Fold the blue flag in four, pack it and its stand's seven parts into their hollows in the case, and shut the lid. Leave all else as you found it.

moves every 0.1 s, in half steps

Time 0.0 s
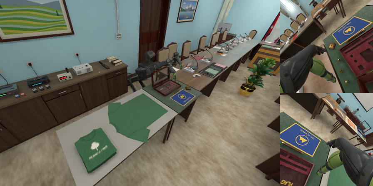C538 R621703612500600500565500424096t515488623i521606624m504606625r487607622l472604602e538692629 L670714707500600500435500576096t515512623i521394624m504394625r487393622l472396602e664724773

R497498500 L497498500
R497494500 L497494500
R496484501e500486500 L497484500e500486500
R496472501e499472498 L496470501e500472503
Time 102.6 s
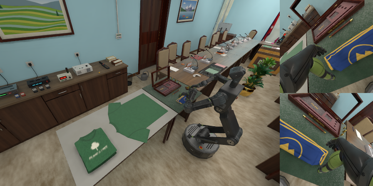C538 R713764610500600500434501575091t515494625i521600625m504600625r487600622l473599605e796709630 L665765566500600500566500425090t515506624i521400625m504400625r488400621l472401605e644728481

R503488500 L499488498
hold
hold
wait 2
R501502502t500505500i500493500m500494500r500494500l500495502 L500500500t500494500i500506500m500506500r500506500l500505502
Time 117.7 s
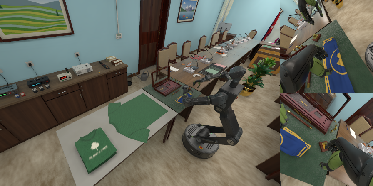C538 R731753629500600500434500575055t515512624i521582625m504582625r487582622l473585610e823700628 L683771591501600501436501423044t515483624i521423625m504424625r488423622l472421609e645724502

R519488508 L510532507500526500500
R514490505 L508526504500518500500
R510492503500502500500 L506514501500510500500
L503506498500504500500
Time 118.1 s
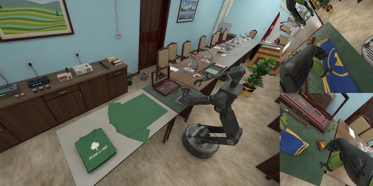C538 R734752631500600500434500575055t515512624i521582625m504582625r487582622l473585610e827699627 L685777593501600500425501433044t515483624i521423625m504424625r488423622l472421609e648727505

hold
hold
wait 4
R499496498
hold
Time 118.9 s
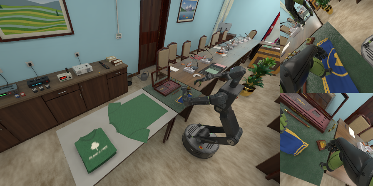C538 R734751631500600500434500575055t515512624i521582625m504582625r487582622l473585610e827699627 L685777593501600500425501434044t515483624i521423625m504424625r488423622l472421609e648727506

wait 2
L499500498
L499504498
L502508499
L500510497
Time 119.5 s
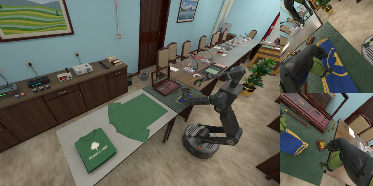C538 R734751631500600500434500575055t515512624i521582625m504582625r487582622l473585610e827699627 L685778593501600500425501434044t515483624i521423625m504424625r488423622l472421609e648727506

L499514498
L499516498
L499514498
R500498497 L500512497
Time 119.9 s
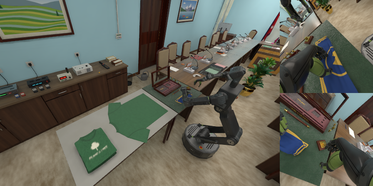C538 R734751631500600500434500575055t515512624i521582625m504582625r487582622l473585610e827699627 L684782593501600500425501434044t515483624i521423625m504424625r488423622l472421609e649729506

L500508497
L500504497
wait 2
L500502497
hold
L499502498
Lm500499500
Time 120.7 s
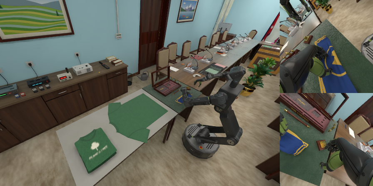C538 R734751631500600500434500575055t515512624i521582625m504582625r487582622l473585610e827699627 L685783593501600500425501434045t515483624i521423625m504424625r488423622l472421609e650730506

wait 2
Lt500496500i500504500m500504500r500505500l500504500
hold
Lt500496500i500504500m500505500r500505500l500504500
Lt500495500i500504500m500505500r500505500l500504500
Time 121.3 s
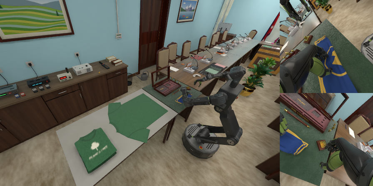C538 R734751631500600500434500575055t515512624i521582625m504582625r487582622l473585610e827699627 L684783593501600500425501434040t515482624i521427625m504427625r488428622l472425609e650730506

Li500504500m500505500r500505500l500504500
Lt499500500i500504500m500505500r500505500l500505500
Li500504500m500505500r500505500l500505500
Li500504500m500505500r500505500l500505500
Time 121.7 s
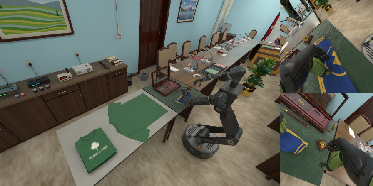C538 R734751631500600500434500575055t515512624i521582625m504582625r487582622l473585610e827699627 L684783593501600500425501434034t515482624i521432625m504434625r488434622l472431609e650729506

Li500504500m500505500r500505500l500506500
Lt500499500i500504500m500505500r500505500l500506500
Li500504500m500505500r500505500l501506500
Li500504500m500505500r500505500l501506500
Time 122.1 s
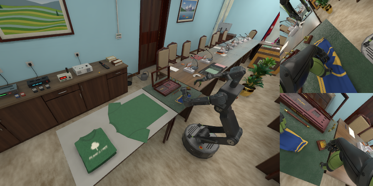C538 R734751631500600500434500575055t515512624i521582625m504582625r487582622l473585610e827699627 L685783593501600500425501434029t515482624i521437625m504440625r488441622l472439610e650730506

Li500504500m500505500r500505500l500506500
Li500504500m500505500r500505500l500506500
Li500504500m500505500r500505500l500506500
Li500504500m500505500r500506500l500506500
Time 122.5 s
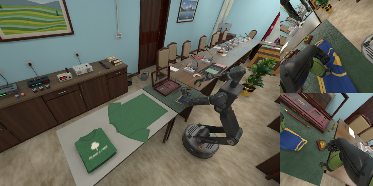C538 R734751631500600500434500575055t515512624i521582625m504582625r487582622l473585610e827699627 L685783593501600500425501434024t515482624i521442625m504446625r488447622l472446610e650730506

Li500505500m500505500r500506500l500505500
Li500505500m500505500
Li500505500m500505500
Li500505500
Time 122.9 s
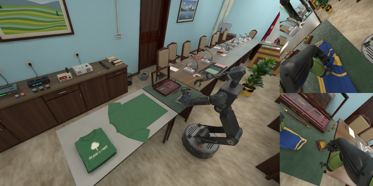C538 R734751631500600500434500575055t515512624i521582625m504582625r487582622l473585610e827699627 L685783593501600501425501434017t515482624i521448626m504451626r488453622l472451610e650730506

Li500505499
L498504494500500500500t500489499i500502499m500502499
Lt501480497i499505498m500504498
Lt502474494i499508496m501505497
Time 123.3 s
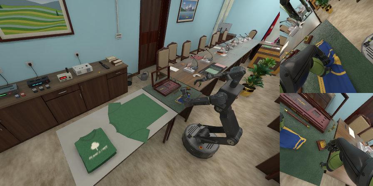C538 R734751631500600500434500575055t515512624i521582625m504582625r487582622l473585610e827699627 L684783593501600501425501434006t515474624i521453624m504455625r488453622l472451610e650730505

L502502499t502477494i499509496
Lt501484495
Lt501484495i499509497m500503499
Lt501484495
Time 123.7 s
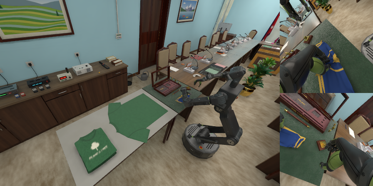C538 R734751631500600500434500575055t515512624i521582625m504582625r487582622l473585610e827699627 L684783593501600500425501434000t516467623i520453624m505456624r488453622l472451610e650730506

Lt501483495i499510496
hold
Lt502482494i500511495
Lt502482494
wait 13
L499498498
L499494498t503473490i501516493m500505497
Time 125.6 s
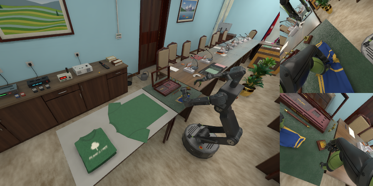C538 R734751631500600500434500575055t515512624i521582625m504582625r487582622l473585610e827699627 L685783593501600500425501434000t515467623i517453624m505456624r488453622l472451610e650730506

L499486498t504469486i501518491m500506496e493488500
L498476497t504468486
L498472497t503468485
L499468498t503468485
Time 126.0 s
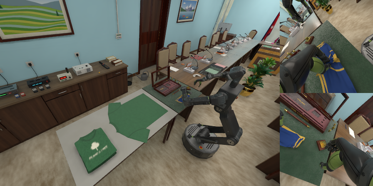C538 R734751631500600500434500575055t515512624i521582625m504582625r487582622l473585610e827699627 L684779593501600501425501434000t517466624i521453625m506456624r488453622l472451610e648727505

L499468498i497519490
L500466500
L499466498
L499466496
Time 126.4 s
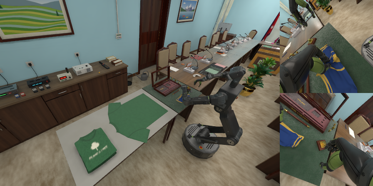C538 R734751631500600500434500575055t515512624i521582625m504582625r487582622l473585610e827699627 L684772593501600501425501434000t517466624i521453625m506456624r488453622l472451610e647724506

L499466496
L499468498
L498472497
L499476496
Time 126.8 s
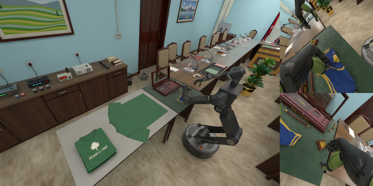C538 R734751631500600500434500575055t515512624i521582625m504582625r487582622l473585610e827699627 L684766593501600501425501434000t517466624i521453625m506456624r488453622l472451610e646722506

L499482496
L499488498
hold
L500496497
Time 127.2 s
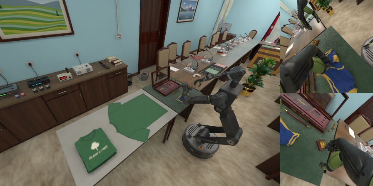C538 R734751631500600500434500575055t515512624i521582625m504582625r487582622l473585610e827699627 L683763593501600501425501434000t517466624i521453625m506456624r488453622l472451610e645721506

hold
hold
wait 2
L500494500
L500488500
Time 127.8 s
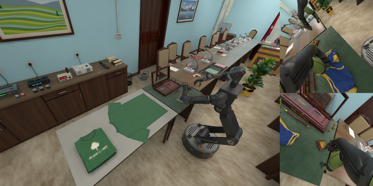C538 R734751631500600500434500575055t515512624i521582625m504582625r487582622l473585610e827699627 L683763593501600501425501434000t517466624i521453625m506456624r488453622l472451610e645720506

L503476500
L503466500
L502460503
L504456505
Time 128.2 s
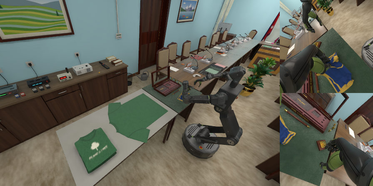C538 R734751631500600500434500575055t515512624i521582625m504582625r487582622l473585610e827699627 L684756594501600501425501434000t517466624i521453625m506456624r488453622l472451610e645718507

L504454505
L504452505
L502452503e497472512
L504452502e496472511
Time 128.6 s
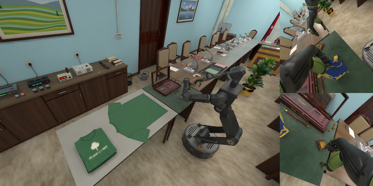C538 R734751631500600500434500575055t515512624i521582625m504582625r487582622l473585610e827699627 L684745595501600501425501434000t517466624i521453625m506456624r488453622l472451610e644713510

Re498494501 L504458502e497478510
L504464502
L501472502
L500484500
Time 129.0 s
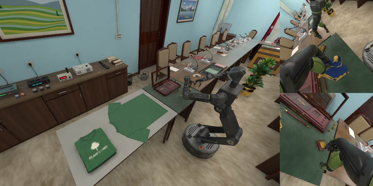C538 R734751631500600500434500575055t515512624i521582625m504582625r487582622l473585610e827698627 L685739596501600501425501434000t517466624i521453625m506456624r488453622l472451610e644709512

L500492500
L500496497
hold
hold
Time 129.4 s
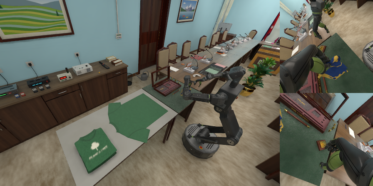C538 R734751631500600500434500575055t515512624i521582625m504582625r487582622l473585610e827698627 L685738596501600501425501434000t517466624i521453625m506456624r488453622l472451610e644708512

hold
hold
hold
L498498497
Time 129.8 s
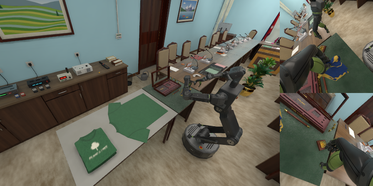C538 R734751631500600500434500575055t515512624i521582625m504582625r487582622l473585610e827698627 L685738596501600501425501434000t517466624i521453625m506456624r488453622l472451610e644708512

hold
hold
hold
hold
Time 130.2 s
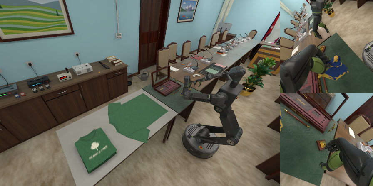C538 R734751631500600500434500575055t515512624i521582625m504582625r487582622l473585610e827698627 L685738596501600501425501434000t517466624i521453625m506456624r488453622l472451610e644708512

hold
hold
hold
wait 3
L500498497503500498500
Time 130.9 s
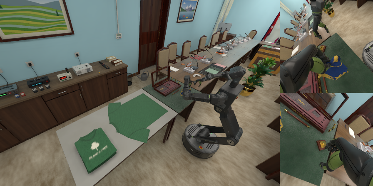C538 R734751631500600500434500575055t515512624i521582625m504582625r487582622l473585610e827698627 L685738596501600501425501434000t517466624i521453625m506456624r488453622l472451610e644708512

L500500497506500495500
L498502497508500491500
L496504495510500487500
L494510492515500483500
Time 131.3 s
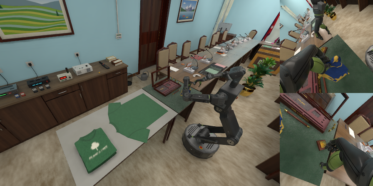C538 R734751631500600500434500575055t515512624i521582625m504582625r487582622l473585610e827698627 L685739596508600506425510434000t517466624i521453625m506456624r488453622l472451610e643712509

L491512492518500481500
L490516490518500481500
L490520490517500479500
L489526489517500479500
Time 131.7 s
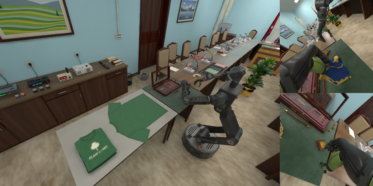C538 R734751631500600500434500575055t515512624i521582625m504582625r487582622l473585610e827698627 L683743595522596519428529437000t517466624i521452625m506456624r488453622l472451610e643721500

L486528485518500481500
L483530481517500482500
L479532479515500483500
L473532475510500487500
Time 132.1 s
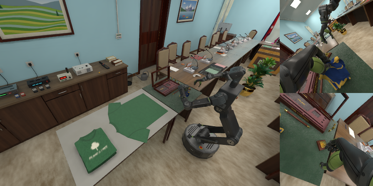C538 R734751631500600500434500575055t515512624i521582625m504582625r487582622l473585610e827698627 L680749592535588531434547441000t517466624i521452625m506456624r488453622l472451610e646730492

L472528474508500491500
L475524474507502492500e508514474
L473524475507502492500e507510477
L473524475505500494500
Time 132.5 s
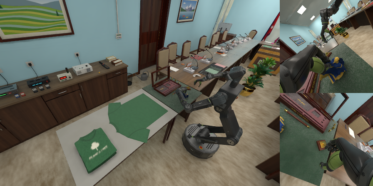C538 R734751631500600500434500575055t515512624i521582625m504582625r487582622l473585610e827697627 L674755587541584536437554445000t517466624i521452625m506456624r488453622l472451610e648734485

L473524475505500494500
R500498497 L473524475505500494500
L473526475504500495500
L473524475505500496500
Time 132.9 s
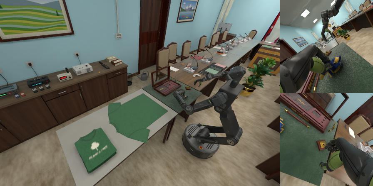C538 R734751631500600500434500575055t515512624i521582625m504582625r487582622l473585610e826697627 L668761582544581539439559447000t517466624i521452625m506456624r488453622l472451610e649737481

L473522475505500496500
L472524474502500496500
L473522475502500496500
L473522475503500498500
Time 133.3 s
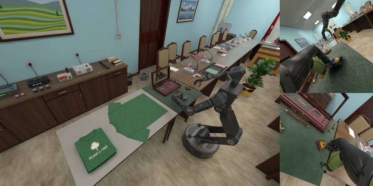C538 R734751631500600500434500575055t515512624i521582625m504582625r487582622l473585610e826697627 L662766577547578541441562448000t517466623i521452625m506456624r488453622l472451610e651739479

L475520477503500498500
L475520474503500498500
L476522473502502496500
L474522472e498498497
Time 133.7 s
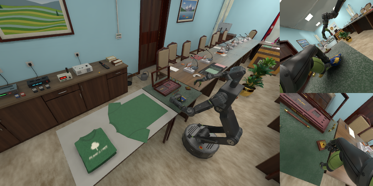C538 R734751631500600500434500575055t515512624i521582625m504582625r487582622l473585610e826697627 L656772571549576543443565450000t517466623i521452625m506456624r488453622l472451610e652740477

L472520474502500499500e496496498
L471516472
L472516474502500499500
L475516477502500499500
